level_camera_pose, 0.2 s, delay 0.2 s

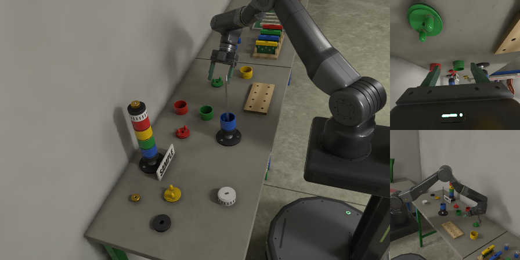R 22 829 1187, -32 72 -61, 88 -1 -47, 76. Base. Camera 911, -7 69 72, 99 10 0
R505707547468572439588499453076 B500500500

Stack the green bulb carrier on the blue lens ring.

R504715564465572440586500449076
